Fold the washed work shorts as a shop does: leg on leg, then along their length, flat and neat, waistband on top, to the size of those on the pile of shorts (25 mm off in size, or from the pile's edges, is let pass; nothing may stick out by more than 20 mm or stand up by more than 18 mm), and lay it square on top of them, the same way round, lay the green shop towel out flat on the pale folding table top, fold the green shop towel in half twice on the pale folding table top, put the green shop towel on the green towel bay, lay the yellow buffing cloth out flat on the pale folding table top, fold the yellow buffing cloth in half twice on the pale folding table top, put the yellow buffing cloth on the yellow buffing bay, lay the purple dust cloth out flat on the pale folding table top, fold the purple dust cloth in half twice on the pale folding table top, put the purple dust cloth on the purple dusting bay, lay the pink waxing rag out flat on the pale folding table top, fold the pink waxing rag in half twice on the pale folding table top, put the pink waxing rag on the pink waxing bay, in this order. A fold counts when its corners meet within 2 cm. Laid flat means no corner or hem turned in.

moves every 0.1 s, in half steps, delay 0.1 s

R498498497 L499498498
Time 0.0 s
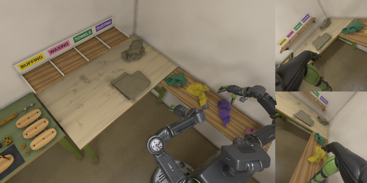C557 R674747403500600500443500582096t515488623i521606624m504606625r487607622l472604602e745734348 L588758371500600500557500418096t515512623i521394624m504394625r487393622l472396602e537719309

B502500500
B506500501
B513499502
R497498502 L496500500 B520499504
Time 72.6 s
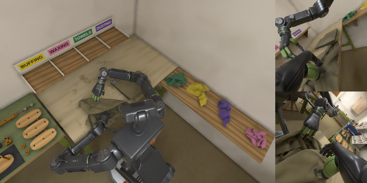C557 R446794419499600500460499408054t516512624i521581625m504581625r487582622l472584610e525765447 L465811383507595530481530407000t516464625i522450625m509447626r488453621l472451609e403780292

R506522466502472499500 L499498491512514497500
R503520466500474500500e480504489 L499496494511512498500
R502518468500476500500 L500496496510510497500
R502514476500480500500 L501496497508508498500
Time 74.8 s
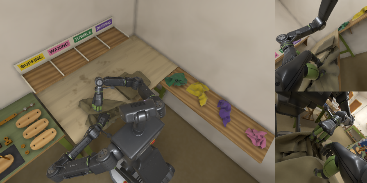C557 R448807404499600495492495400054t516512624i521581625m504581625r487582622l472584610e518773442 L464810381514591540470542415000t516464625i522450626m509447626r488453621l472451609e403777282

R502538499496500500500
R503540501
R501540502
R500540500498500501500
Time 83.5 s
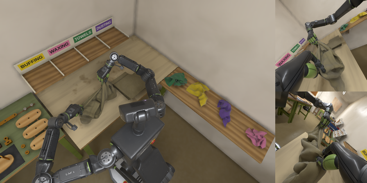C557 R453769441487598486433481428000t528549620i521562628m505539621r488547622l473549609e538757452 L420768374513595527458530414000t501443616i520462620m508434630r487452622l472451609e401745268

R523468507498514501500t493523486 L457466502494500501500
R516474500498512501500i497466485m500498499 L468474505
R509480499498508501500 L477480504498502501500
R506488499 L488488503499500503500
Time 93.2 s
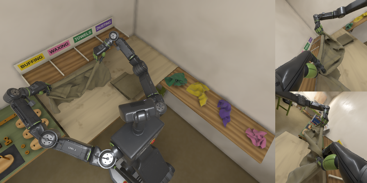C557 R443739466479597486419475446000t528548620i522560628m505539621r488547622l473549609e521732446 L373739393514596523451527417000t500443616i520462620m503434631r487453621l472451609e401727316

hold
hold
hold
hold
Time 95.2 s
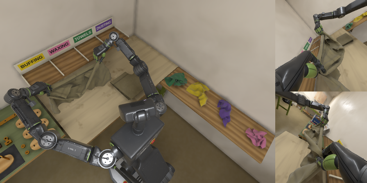C557 R444741466479597487419476446000t528548620i522560628m505539621r488547622l473549609e522733447 L374741393513596523451526417000t500443616i520462620m502434631r487453621l472451609e401728315

R518546487501502497500 L511546484498496504500e486526457
R521554481502502496500e538542517 L514554480496496505500
R524560474502502496500 L516554476495496503500
R530560473 L521554476495496503500
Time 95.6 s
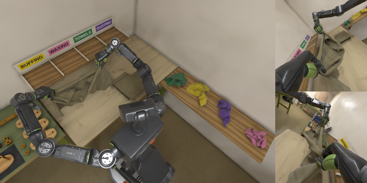C557 R447753461481598489418478447000t528548620i522560628m505539621r488547622l473549609e533745451 L377752390511597520451522416000t500443616i520462620m502434631r487453621l472451609e397735304

R533562474501500497500 L524558477495498503500
R538556473502500496500 L529554471497498502500
R542552468502500496500 L537548464497498502500
R547548461502500496500e562528503 L543548454497498502500
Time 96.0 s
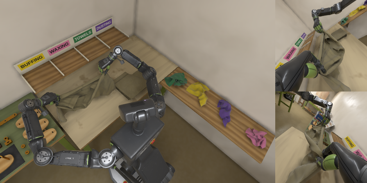C557 R452764456483598490418480447000t528548620i522560628m505539621r488547622l473549609e541752453 L383763386509598517451519415000t500443616i520462620m502434631r487453622l472451609e396740297

R551544456 L543548447497498502500
R553544455500500496500 L545550446
R551544456501500495500 L546548448497498502500
R552546458 L545548450
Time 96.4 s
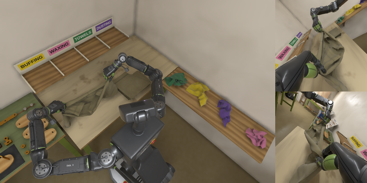C557 R462774447485598491418482446000t528548620i522560628m505539621r488547622l473549609e554758453 L392773376508599515450517415000t500443616i520462620m502434631r487453622l472451609e397745283

R550548459501500497500 L541548455497498502500e514508445
R541550464502500496500 L533550462
R532552472501500495500 L524550470497496502500
R520556483501500495500 L515554477495496503500
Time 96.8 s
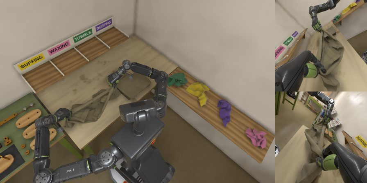C557 R470784439486599493417485446000t528548620i522560628m505539621r488547622l473549609e565761451 L400784368507599513450515415000t500443616i520462620m502434631r487453622l472451609e399748272

R511558496501500495500 L506554487495498503500
R500562504503500494500 L498560497495498503500
R493566509505500492500 L491564505493498504500
R491568512505500492500e486516499 L485566511491498505500
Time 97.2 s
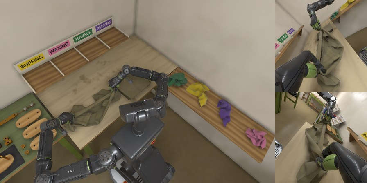C557 R471797438490599494417488446000t528548620i522560628m505539621r488547622l473549609e567765450 L401796367505599510450511414000t500443616i520462620m502434631r487453622l472451609e400751270

R489564516505500492500 L482566513491498505500
R484560521507500491500 L478564518493498504500e492516535
R480560526507502491500 L474560522494498506500
R478552529506502494500 L471554526494498506500
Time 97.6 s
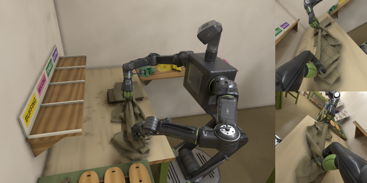C531 R486689536500600495501495400000t528548620i522560628m505539621r488547622l473549609e531648621 L507689440498600505546505411000t500443616i520462620m502434631r487453622l472451609e588634390

R462544496508500502500 L465546489492498498500
R465532498506500501500 L470534489492498498500
R474520498506500501500 L477524488
R487510503 L488514492
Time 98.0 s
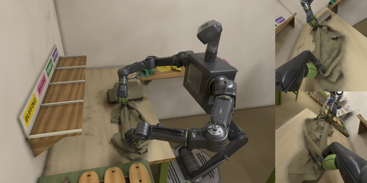C531 R477698534500600499500499400000t528548620i522560628m505539621r488547622l473549609e526651614 L499698438499600500545500411000t500443616i520462620m502434631r487453622l472451609e579638394

R497504505
hold
hold
L504500496498496499500
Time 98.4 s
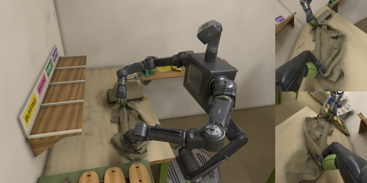C531 R476698534499600500500500400000t528548620i522560628m505539621r488547622l473549609e525652612 L498699438499600500545500411000t500443616i520462620m502434631r487453622l472451609e577639395

R503502504 L504502497
R504506500 L503504499
R505508498 L503504504
R504508496 L502504505
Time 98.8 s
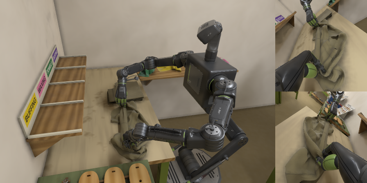C531 R476699533499600500500500400000t528548620i522560628m505538621r488547622l473549609e525652612 L498699438499600500546500411000t500443616i520462620m502434631r487453622l472451609e577639395

R504506496 Le493494501
hold
hold
hold
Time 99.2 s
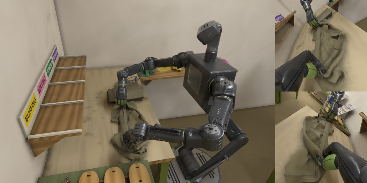C531 R477700532499600500500500400000t528548620i522560628m505538621r488547622l473549609e525653611 L497700439500600499546500411000t500443616i520462620m502434631r487453622l472451609e576638395

hold
Rt492520489i497470487m500502500r500503500l499503500 Lt518485492i499506496m503524489r500498500l499498500
Rt490502498i499487495m499513503r499511501l497511501 Lt515504502i501490503m502510495r500492500l498491501
Rt488480504i499507498m499531506r499521501l498521501 Lt513528508i502474506m502497495r499476502l499479501
Rt488472505i499515499m499532505r500522501l500521500 Lt511536508i502466505m500490496r500475501l501478500
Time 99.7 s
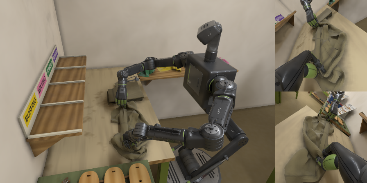C531 R477700532499600500500500400000t527548620i522559628m505541621r487551622l472552609e525653611 L497700439500600499547500412000t501444616i520461620m504434630r487452621l471448610e577638395

Rt491471503i499517498m500525501r501513499l501514499 Lt514539507i500469502m500491496r501478500l501486499
Rt497485501i500510499m500511500r501509499l501509499 Lt511528502i499480499m500494497r502485498l501492499
Rt499496500i500502499m500503500l501505499 L501498503500502500500t504509500i499494500r502490498l501495499
R502498501 Lt499498500i500501501m499501498r502492499
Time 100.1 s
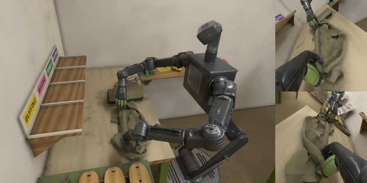C531 R477700533499600500500500400042t515518624i521575625m504575625r488573622l472575609e525653611 L498700438500600499547499412049t518487624i521423624m505422625r487425621l472426609e577638395

Rm500499500 L501498503500500500500t497491500i500500501m499499500r501498501l500499500
Rt500501500 Lt499481498i500505500m499504500r500502502l500501500
Lt501472493i500511497m499508499r500503502
Lt502471491i500514497m499510499r500504501l500502500
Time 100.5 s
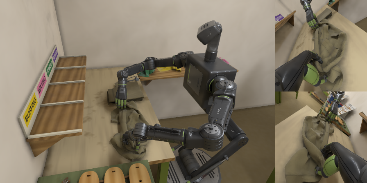C531 R477700533499600500500500400040t515519625i521574625m504574625r488575622l472577609e525653611 L497700439500600499546499411040t516477624i521425625m505420625r488424621l473424609e576638395

Lt501485495i500509498m500508499r500504500l500504500
Lt499500501i500502500r500504500l500505500
Lt499507504i500500501m500504500r500504500l500505500
Lt499508504i500499501l500504500
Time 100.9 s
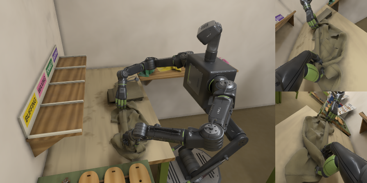C531 R477700533499600500500500400039t515519624i521574625m504574625r488575622l472577609e525653611 L497700439500600499546499411010t517456619i521435624m505428624r487431621l473428609e576638395

Lt499506503i500499501r500503500l500503500
Lt499504501m499502500l500503500
Lt499504501i500499500r501503500
R502486501498502499500 L504486502500498500500l500502500
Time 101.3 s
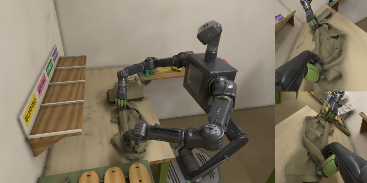C531 R477700533499600500500500400039t515519624i521574625m504574625r488575622l472577609e525653611 L497700439500600499546499411018t516465623i521434625m505430625r487434621l473432609e576638395

R502470501498504499500 L504470502500496500500t500503501
R502452501500508500500 L504454502500494500500i500499501
R502440501501510498500e495470506 L504444502500494500500
R504442497500516500500 L504446504500488500500
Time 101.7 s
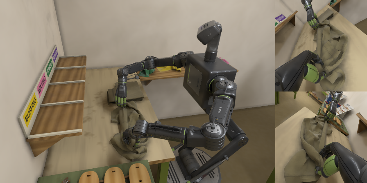C531 R477695533500600500497500400039t515519624i521574625m504574625r488575622l472577609e525651612 L498695439500600499549499413022t516469624i521433625m504431625r487435622l473434609e578636394

R504452497500524500500 L507454508502478501500
R506462496500528500500 L511464510502472501500
R510464494500530500500 L512464513500470500500t499505501m500501501r500499500l500497500
R514468494500532500500 L513466513500470500500t499511501i500494500m500494501r500489500l500489500
